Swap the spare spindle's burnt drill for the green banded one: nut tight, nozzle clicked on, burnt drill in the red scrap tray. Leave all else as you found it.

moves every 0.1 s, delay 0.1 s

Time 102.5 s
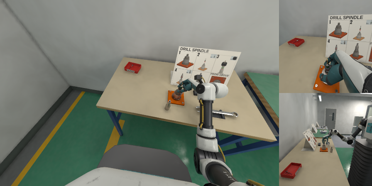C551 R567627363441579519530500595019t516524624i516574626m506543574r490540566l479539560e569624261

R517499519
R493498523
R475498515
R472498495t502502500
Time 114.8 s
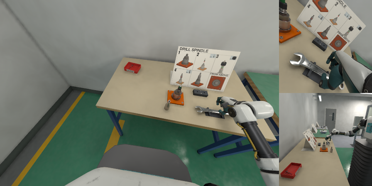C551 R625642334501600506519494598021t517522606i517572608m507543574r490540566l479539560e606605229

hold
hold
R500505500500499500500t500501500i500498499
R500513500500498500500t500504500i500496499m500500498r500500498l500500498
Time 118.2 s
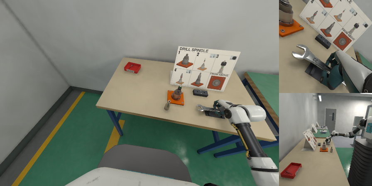C551 R625649335501600506516494598008t518530607i518562608m507543564r490541558l479540552e602610230

R491449513500498500500
R485457527m500501499r500502499l500501499
R477475541499498500500
R471491550
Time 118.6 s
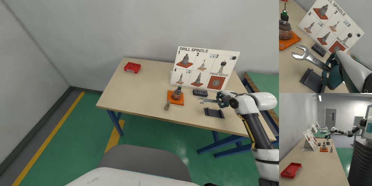C550 R622633342501600506514494599009t518530607i518562608m506545563r490542556l478542551e605606237

R468496554499498500500
R468497548499499500500
R468497538499499500500
R472498522
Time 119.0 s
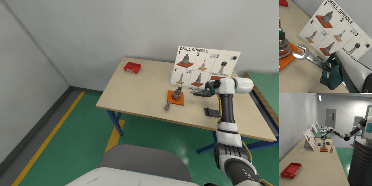C551 R610632361500600504512496599009t518530607i518562608m506545562r490543556l478542550e585615263

R477497509
R484497501
hold
R497498499
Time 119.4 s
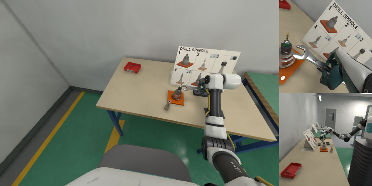C551 R603632365500600504512496599009t518530607i518562608m506545562r490543556l478542550e576616271

R499498499
hold
hold
hold
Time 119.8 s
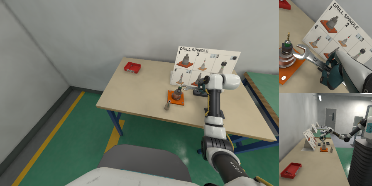C551 R602632365500600504512496599009t518530607i518562608m506545562r490543556l478542550e575616270

hold
hold
R499497498
hold
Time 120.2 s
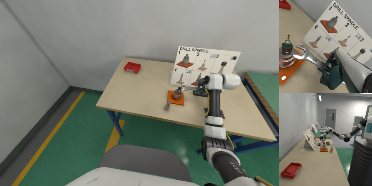C551 R602632365500600504512496599009t518530607i518562608m506545562r490543556l478542550e576616270

hold
R499497499
hold
hold
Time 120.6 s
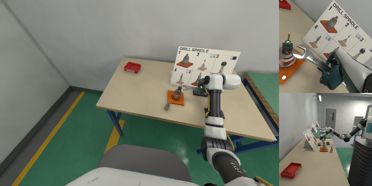C551 R603632365500600504512496599009t518530607i518562608m506545562r490543556l478542550e576616270

R498497499500499499500
R495497499500498499500
R493497499
R492497498
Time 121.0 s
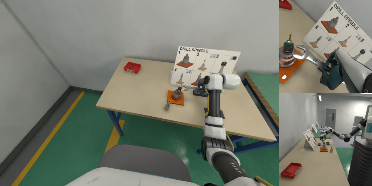C551 R602632365501600504510496599009t518530607i518562608m506545562r490543556l478542550e575616270

R492498498
R492498498
R492498498
R493497498
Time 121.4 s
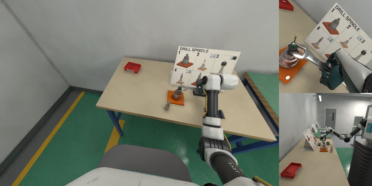C551 R599632364501600504510496599009t518530607i518562608m506545562r490543556l478542550e574617270

R493497498
R493497498
R492498499
R492498499
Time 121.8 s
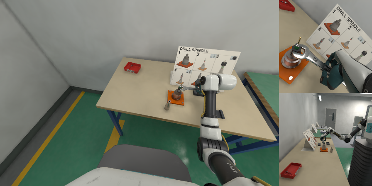C551 R597632364501600504510496599009t518530607i518562608m506545562r490543556l478542550e572618270

R492497498
R493497498
R495497498
Rt499507496
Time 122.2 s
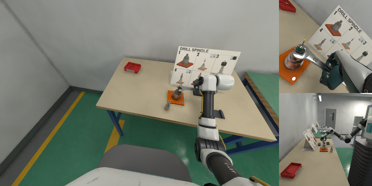C551 R594632364501600504510496599009t518530607i518562608m506545562r490543556l478542550e570619270

hold
hold
R498497496500503500500
R497497492500508500500
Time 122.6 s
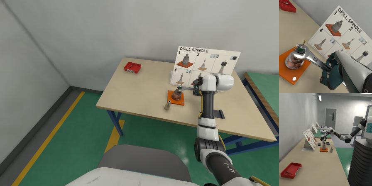C551 R594632363501600504511496599009t518530607i518562608m506545562r490543556l478542550e570619270

R496498488500512500500
R495498485500515500500
R495497484500516500500
R494497484500516500500
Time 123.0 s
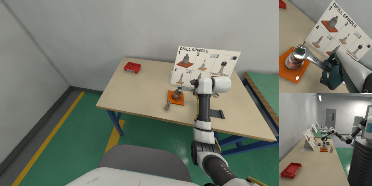C551 R593632359501600504527496596009t517530606i518563608m506545562r490543556l478542550e566622268

R493497484500517500500
R492498484499517500500
R491498485499515499500
R492498487499512499500
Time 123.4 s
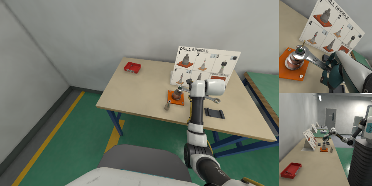C551 R591632353502600503548496587008t517531606i518563608m506545562r490543556l478542550e559625265

R493498489500510500500
R494498491500507500500
R495498494500504500500
hold
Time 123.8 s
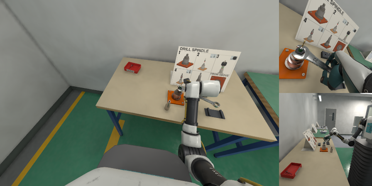C551 R589632350502600503559496581008t517531606i518564609m506545562r490543556l478542550e553626265

Rt500504498
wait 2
R497498496500501499500i502488494
R496498495500502499500
R496498495499502500500
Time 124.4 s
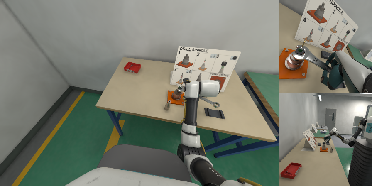C551 R589632350502600503560496580008t517531605i518564609m506545562r490543556l478542550e552626265

R496498495499502500500
hold
R496499495
Rt501502500
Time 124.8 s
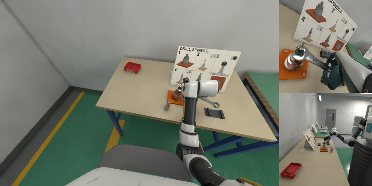C551 R589631350503600503562496578008t517532605i517565609m506545562r490543556l478542550e550626265

hold
hold
R497499496500498500500
R499499498500496500500
R500499500500494500500
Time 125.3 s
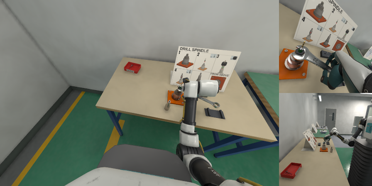C551 R589631350502600503561496579008t517533605i517566609m506545562r490543556l478542550e550626265

R501499502500493500500i503487493
R502498503500493500500
R503498501t500504499i502488493
R504498500
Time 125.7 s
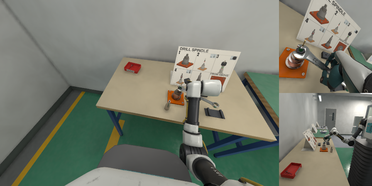C551 R590632352502600502555497584009t518530606i519562608m506545562r490543556l478542550e554626266

R505499498501499499500
R507498497
R507498496
R508498496
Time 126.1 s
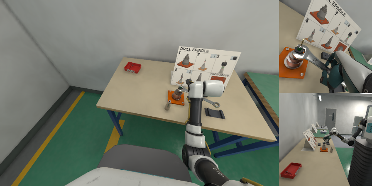C551 R592632351502600503553496584009t518530607i518562608m506545562r490543556l478542550e558626264

R507498496
R499497499500500500500
hold
hold
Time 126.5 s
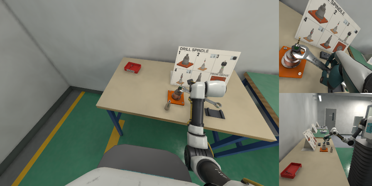C551 R593632351502600503554497584009t517530607i518562608m506545562r490543556l478542550e559626264

R497498500
hold
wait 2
R498498500500499499500
R499498502500497499500
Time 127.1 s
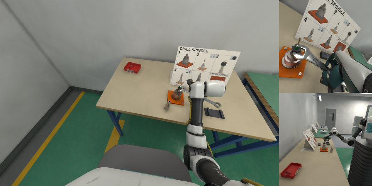C551 R593632351502600503554497584009t517530607i518562608m506545562r490543556l478542550e558626264

R500497502
R502497500
R504497499
R506498498
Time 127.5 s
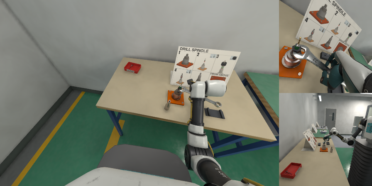C551 R594632352502600503551497586009t517530607i518562608m506545562r490543556l478542550e559625265

R507498497
R499498499500500500500t499502499i502493496m500500501r500500501l501500501
Rt498501499i501495496m500499503r500499502l501499502
Rm500499504r500499503l501499503
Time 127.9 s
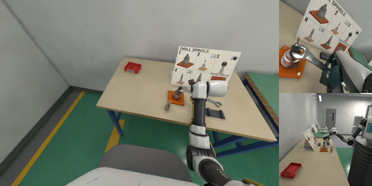C551 R595632351502600503551497586009t518530607i518562609m506545563r490543556l478542551e562625264

hold
Ri501494497m500500503r500499502l500499502
Rt498503498i501493497m500500501
Rt498504498
R499497501500498499500i502492496m500500499r500501499l500501500
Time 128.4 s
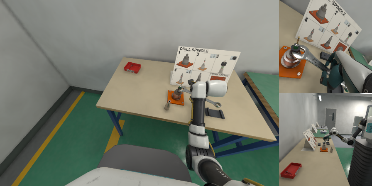C551 R594632352502600503551497586009t518529607i518562608m506544567r490541560l478540554e560625264

R500497502500497499500t499505497m500500498l500501499
R503497501500497500500
R504498499t499507496i501491496m500500498r500500498l501500498
R505498497
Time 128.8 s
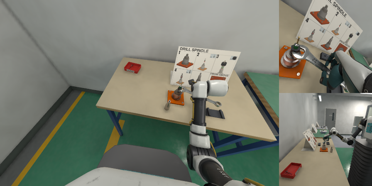C551 R595632352502600503548497587009t518529608i519561607m506544565r490542559l478541553e562625264

hold
R498497499t498508495m500501498r499501498l500501499
hold
hold
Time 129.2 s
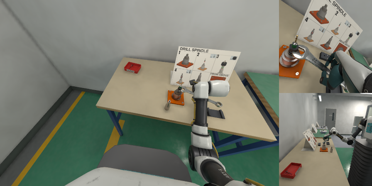C551 R595632352502600503549497587009t518529608i518561608m506545564r490542556l478541551e563625264

hold
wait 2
R498498500499500500500
R498498500495500501500
R499497500494500502500
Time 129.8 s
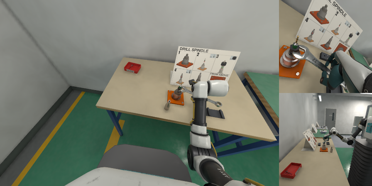C551 R595632352502600503549497587010t517529608i518561608m506545563r489543556l478542551e562625264

R501497499
R501497498498500501500
R501497498
hold
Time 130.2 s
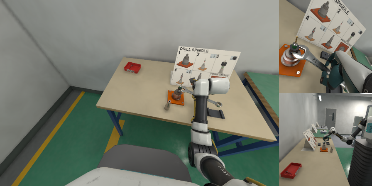C551 R596632352500600497549503587010t517529608i518561608m506545563r489543556l478542551e563623266

hold
R507498496
R514498493500499499500
R524498488500497499500
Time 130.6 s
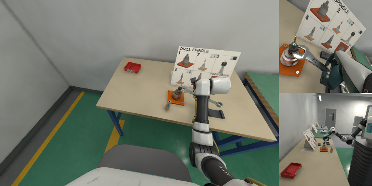C551 R598632351500600497549503587010t518529608i518561608m506545563r489543556l478542551e565623266

R529497483501494500500
R537497477503490500500
R542498472504487500500
R544500470504486500500
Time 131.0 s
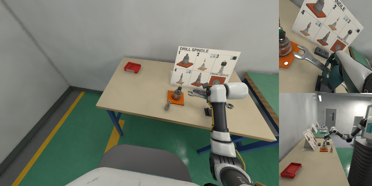C551 R610632344501600499540501592009t517530607i518562609m506545563r489543556l478542551e581621256

R541504471504486500500
R531517478503488500500
R518532486502490500500
R507538494501493500500
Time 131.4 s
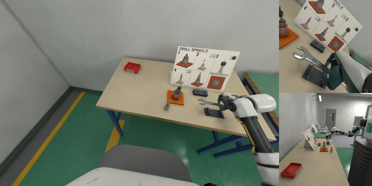C550 R624637335501600503523497597009t517530607i518562609m506545563r489543556l478542551e605606234

R502534498500495500500
R500524500500497500500
R499516499
R499511499
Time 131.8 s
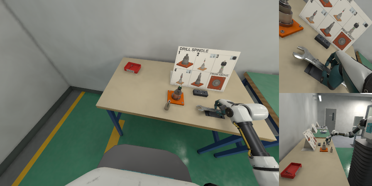C551 R626650334500600503516497599009t517530607i518562609m506545563r489543556l478542551e603609231

R499509499
hold
R499501500
hold
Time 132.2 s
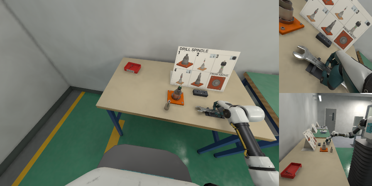C550 R626653334501600504516496599009t517530607i518562609m506545563r489543556l478542551e601611231

hold
R499498500500500500500
hold
hold
hold
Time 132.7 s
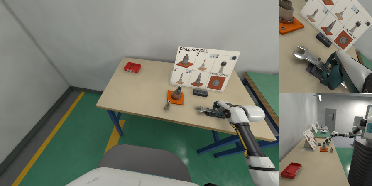C550 R626653334500600504516496599009t517530607i518562609m506545563r489543556l478542551e601611231

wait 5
Rt500504498i501495498
Rt501500500i500499500
Rt500498500i500502500
Rt499495501i499504500
Rt499492499i499510499m500499503r500499502l500499501
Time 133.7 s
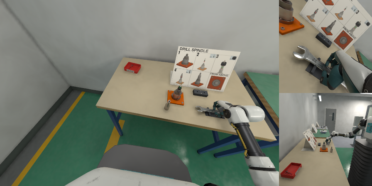C550 R626653334500600504516496599010t518529607i518563609m506545563r489543556l478542551e601611231

Rt499494499i499508499m500499507r501497503l500500503
Rt500497499m500498507r500498506l501498505
Ri500501500m500499507r500499504l500499503
Rt500501500m500500505r500500503l501498505
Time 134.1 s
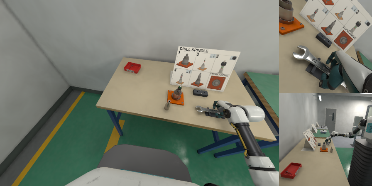C551 R626653334501600504516496599021t517522606i517571608m506544569r490540559l478541554e601611231

Rr500500502
Rr500500502l501499503
Rm500500501r500500502l500500502
Rr500500502
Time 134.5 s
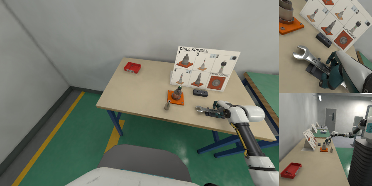C551 R626653334501600504516496599020t517523606i517571608m506544574r490540564l478539559e601611231

Rr500500502
Rr500500502
hold
R499499501
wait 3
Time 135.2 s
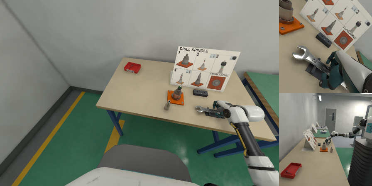C551 R626653335501600504516496599020t517523606i517571608m506544574r490540566l478539560e601611232

R498492499
R498485499
R498474499
R498468500
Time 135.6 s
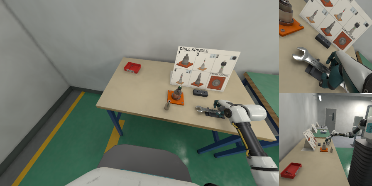C551 R626650334501600504516496599020t517523606i517571608m506544574r490540566l478539560e602610231

R498469500
R499477500
R499488500
R499494500
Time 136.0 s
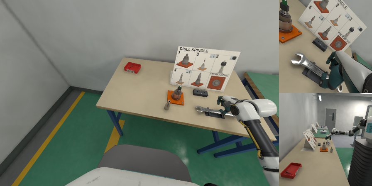C550 R626640334501600504516496599020t517523606i517571608m506544574r490540566l478539560e607604230

hold
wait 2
Rt500499501i500501502m500500501
Rt501495508i500508510m499501511
Rt502483516i501521516m498514534
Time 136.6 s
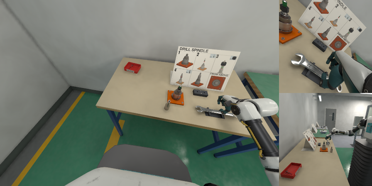C551 R626639334501600504516496599020t517522607i517572609m506543575r490540566l478539560e608603230

Rt499472516i505529514m499537547
Rt500472509i507524506m501558539
Rt498481501m502545518
Rt498491498i503504499m501527502
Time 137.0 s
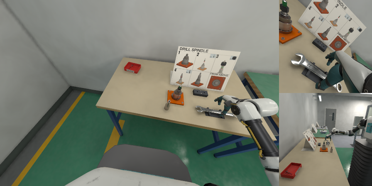C551 R626639334501600504516496599087t517493624i522604625m505587626r490540566l478539560e608603230

Rm500512499
hold
Rt500504501i500497501m500497500
R494498500500501501500t500518502i500488501m500488500
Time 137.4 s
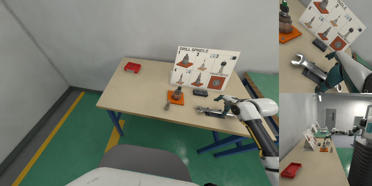C551 R626639334501600504516496599096t515488623i524606624m506606625r490540566l478539560e608603230

R486498501500501503500m500488500
R475498502501501506500t500514500i500489499m500488500
R465497503502502509500t500504499i500490499m500489500
R455497503502502513500t500504500i500495500m500495500
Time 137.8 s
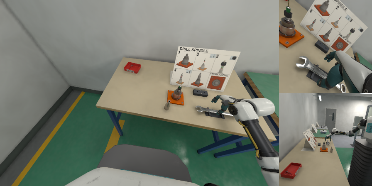C551 R619639335495600505518496598070t515506624i523591625m506591625r490540566l478539560e607604230

R449496503503503515500i500495500m500496500
R446496504503503516500t500508500i500499500m501500500r500500499l501500499
R445497504503503515500t500501500i500498500m500499500r501500500l501500500
R445497504503502515500t500504500i500497500m500497500r500500499
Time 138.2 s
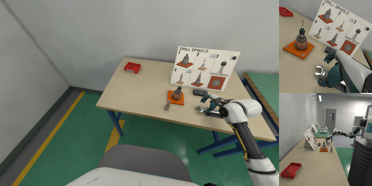C550 R599638336476597509523496597060t515511624i523586625m506586625r490540566l479539559e601611230

R445497503503502516500t500498500i500499500m500498500r500500501
R446497503502503516500m500499500
R446498504502503515500
R449498504502502514500
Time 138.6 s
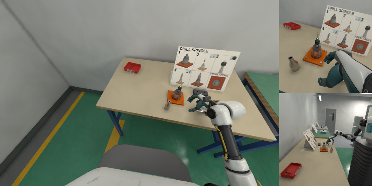C551 R577637338457589514527498596059t515510624i523584625m506584625r490540566l479539560e588621232

R454498503502502513500
R465498502502502510500
R475498501502501507500
R485499501501501504500
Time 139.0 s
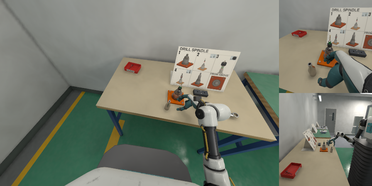C551 R561637339444581518530500595059t515510624i523584625m506584625r490540566l479539560e571630234

R493499501500500502500
hold
hold
hold
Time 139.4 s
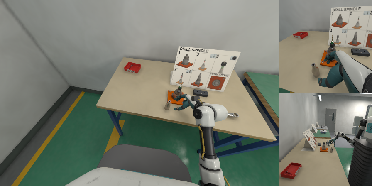C551 R558637339442579518530500595059t515510624i523584625m506584625r490540566l479539560e567631234

R495502501t500502500i500497500m500498500
R490507503t500505500i500495500m500495500
R484514506i500495500
R480518507t500505500i500495500m500495500
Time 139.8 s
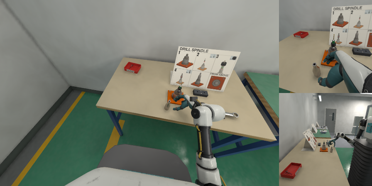C550 R556639340441579518530500595054t515512624i523581625m506581625r490540566l479539560e564632235

R481518507t500504500i500495500m500496500
R484517505t500502500i500499500m500499500r500500499
R488513504t500507499i500497500m500496499r500500498l500500498
R491510502t500502500i500499500m500498500r500500499l500500499
